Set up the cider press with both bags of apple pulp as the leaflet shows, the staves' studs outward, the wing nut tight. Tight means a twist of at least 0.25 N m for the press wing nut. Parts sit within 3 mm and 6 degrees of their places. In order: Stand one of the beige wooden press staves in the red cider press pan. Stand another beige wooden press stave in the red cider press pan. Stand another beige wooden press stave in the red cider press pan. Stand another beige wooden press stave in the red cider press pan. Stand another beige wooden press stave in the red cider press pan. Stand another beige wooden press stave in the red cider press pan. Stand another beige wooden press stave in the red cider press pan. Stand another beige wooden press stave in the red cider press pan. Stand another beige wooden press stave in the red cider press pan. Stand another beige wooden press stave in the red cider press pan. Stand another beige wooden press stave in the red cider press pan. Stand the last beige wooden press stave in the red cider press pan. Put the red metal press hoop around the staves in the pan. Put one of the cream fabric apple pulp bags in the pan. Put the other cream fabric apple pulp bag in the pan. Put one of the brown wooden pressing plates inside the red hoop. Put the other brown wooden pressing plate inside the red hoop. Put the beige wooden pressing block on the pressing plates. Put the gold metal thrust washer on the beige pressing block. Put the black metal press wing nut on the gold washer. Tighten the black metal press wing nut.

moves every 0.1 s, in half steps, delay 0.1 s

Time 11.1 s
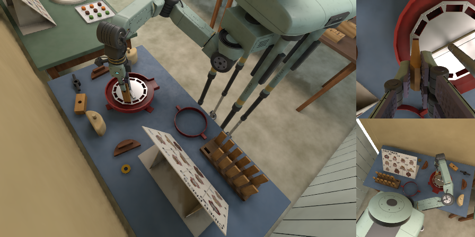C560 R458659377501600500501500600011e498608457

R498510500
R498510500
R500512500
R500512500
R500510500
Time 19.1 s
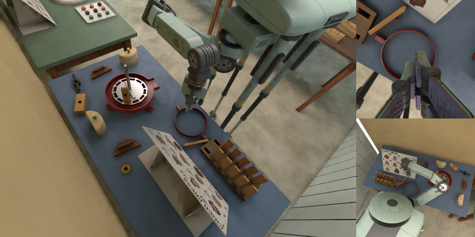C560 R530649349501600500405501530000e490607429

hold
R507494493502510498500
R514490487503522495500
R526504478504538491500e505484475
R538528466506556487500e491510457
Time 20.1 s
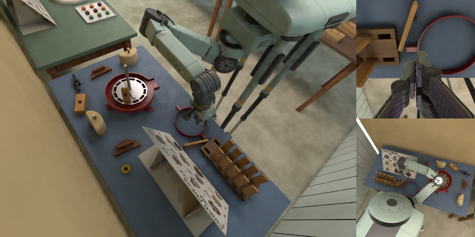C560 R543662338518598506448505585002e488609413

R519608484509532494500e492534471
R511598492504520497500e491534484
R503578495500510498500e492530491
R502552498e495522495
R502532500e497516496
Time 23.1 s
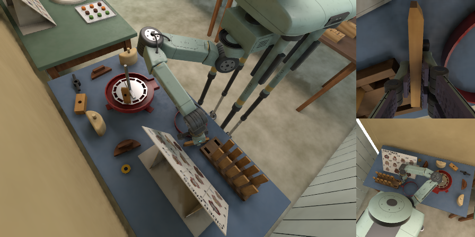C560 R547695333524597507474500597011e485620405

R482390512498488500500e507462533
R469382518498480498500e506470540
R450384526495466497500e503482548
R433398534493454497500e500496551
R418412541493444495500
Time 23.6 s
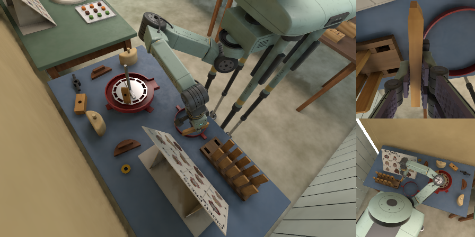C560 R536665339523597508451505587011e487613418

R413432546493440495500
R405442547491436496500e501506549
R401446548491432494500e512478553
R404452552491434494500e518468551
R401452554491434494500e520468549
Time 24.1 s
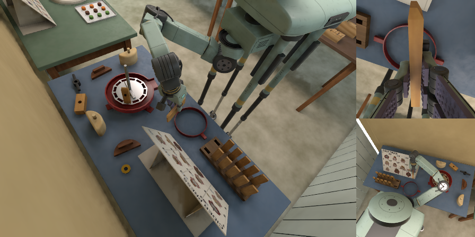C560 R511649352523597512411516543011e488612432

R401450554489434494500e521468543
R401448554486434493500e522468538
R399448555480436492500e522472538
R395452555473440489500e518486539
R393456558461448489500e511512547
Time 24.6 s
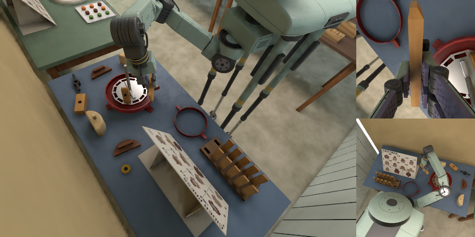C560 R483634367524597509405525482011e494605444

R395464557451458489500e508526551
R402472552440470487500e511526555
R416478541436484486500e510528553
R429484532436496484500e505544546
R438490528435504480500e500566543
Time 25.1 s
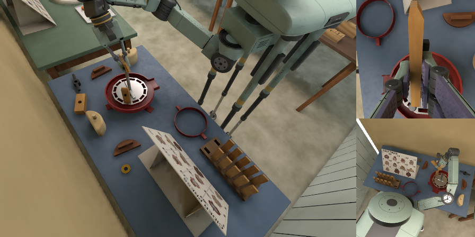C560 R459626380538585464416516448011e496614457

R442496526437508478500
R446502525437508478500
R448520525438508477500
R450542524445508478500
R460574522456506482500
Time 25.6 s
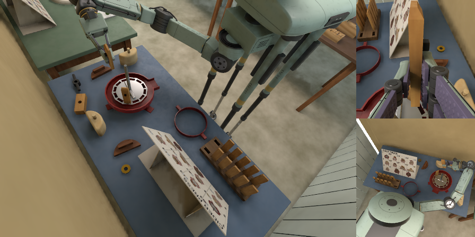C560 R444630387547542423414503449011e494639463

R474600515467504488500
R485620509480504492500
R493626505e515574505
R498614502500500500500e513552502
R502594500e510542498
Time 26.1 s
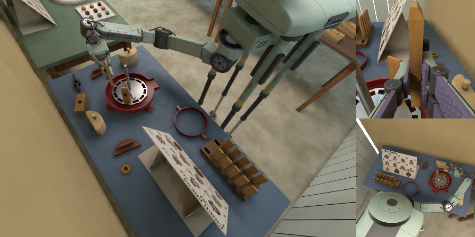C560 R440660390547525416413500451011e497662464

R504568497e507532496
R502544498e506520499
R502522498e502506500
R500510500500500500500
R500504500
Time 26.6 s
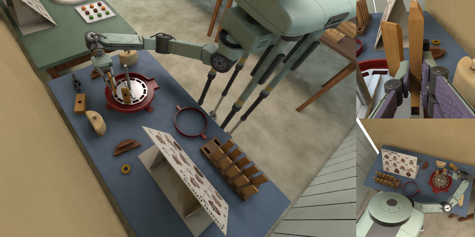C560 R441671389547526416413500451011e499667463

hold
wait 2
R500502500
R500506500
R500510500
R500510500
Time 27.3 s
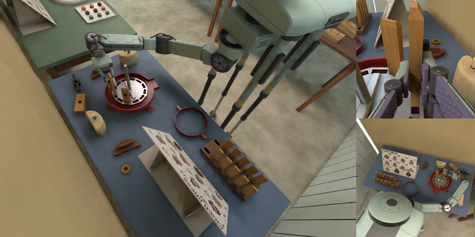C560 R441673389547526416413500451011e499668463

R502512500
R502512500
R500512500
R500510500
R502512500498500500500
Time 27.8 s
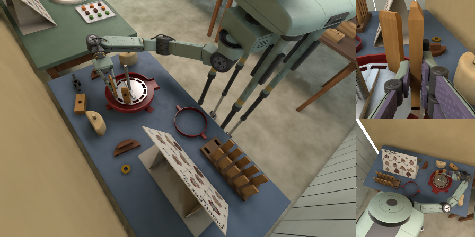C560 R441676389547526416413500451011e499669463

R502512500
R500512500
R500512498
R500512498
R500512500
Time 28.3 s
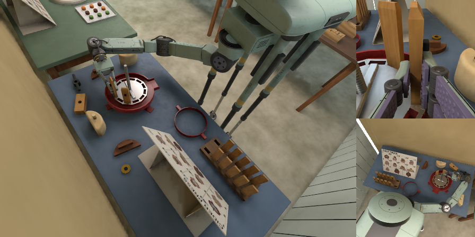C560 R441679389547525415413499451011e500671462

R500512500
R500510500
hold
hold
R500500500
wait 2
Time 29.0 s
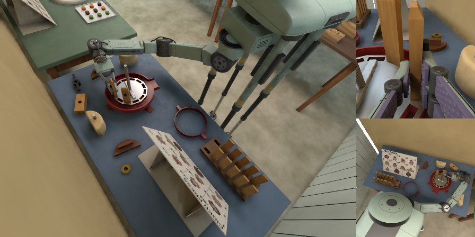C560 R441680389547525415413499451011e500672462

hold
R500502500500500500515
hold
hold
hold
R500498500
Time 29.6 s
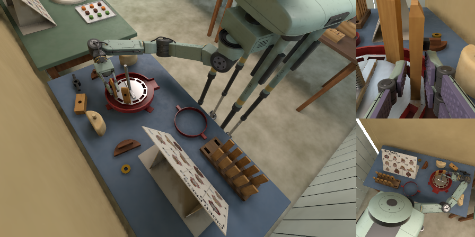C560 R441681389547525415413499451026e500672462

hold
R498498502
R489494518
R481488536
R478474541
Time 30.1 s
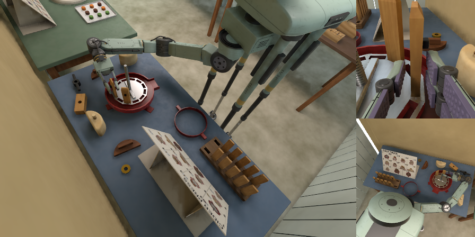C560 R439679393547525415413499451026e499670462

R480456534
R490428520
R497400507
R500378500
R503374495500500502500
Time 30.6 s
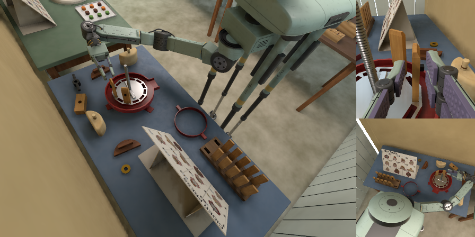C560 R436657398547525415413499451026e495658462

R514378487502496512500e495434507
R530388478503492526500e500440512
R556412462503486546500e511452522
R577442448505478564504
R594474439506468574500
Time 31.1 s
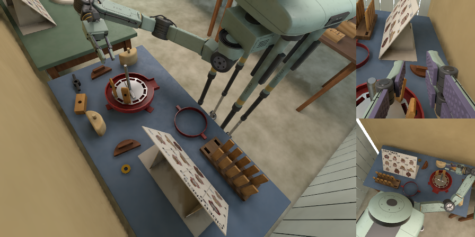C560 R448631390544544422423473442028e497643467

R602502437509462576500
R606514436508454574500
R608518438506448570500e498490498
R605518434504444562500e489484486
R603518433505442558500
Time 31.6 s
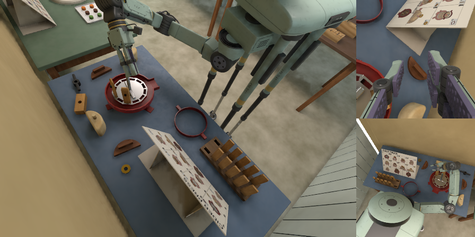C560 R476633372532575443485445418030e497640468

R605518432505438556500
R600518438503438548500
R599520434503436544500
R598524430502434540500
R601524431503432536500
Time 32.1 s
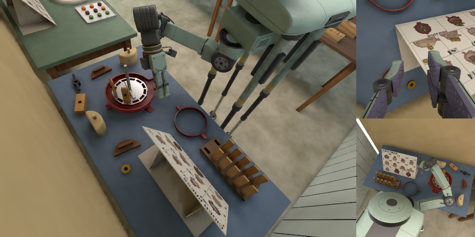C560 R504639353521590462558458430030e489634451

R603524435505430534500
R605522434504430532500e478462388
R605522434506430529500e488456376
R608524436507426527500e498456364
R604524437509428525500e507464360
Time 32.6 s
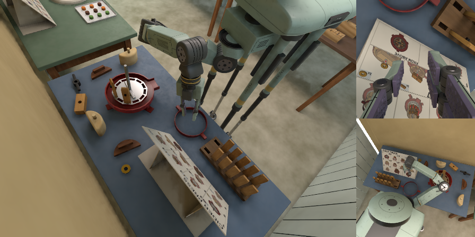C560 R534645335512597480598485484030e484623418

R602522437510428520500
R601522435512428518500
R601530433511428516500
R596538438513432514500
R568554454510450508500
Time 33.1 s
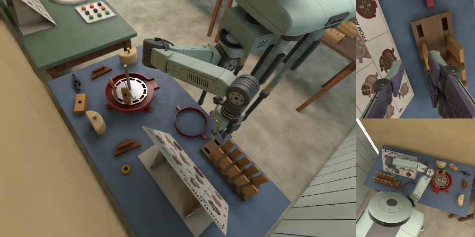C560 R561653318502600497587500550030e495617377

R541566470505468505500
R517556484502486502500
R505538493500496500500
R500520498
R500510500
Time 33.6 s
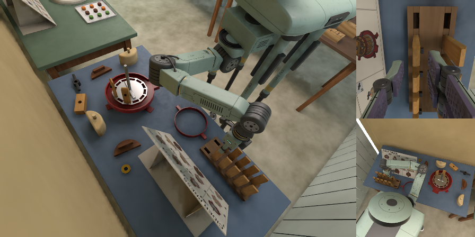C560 R567666313499600500578500562030e499622369

hold
hold
hold
R498518502500500498500
R497536505
R497544505
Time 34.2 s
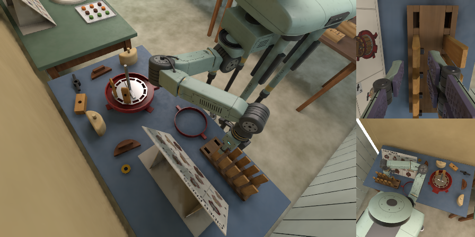C560 R567669314500600500578500562030e497625370

R498542502500502500500
R500536500
R500524500
R500514502
R500508500500500500470
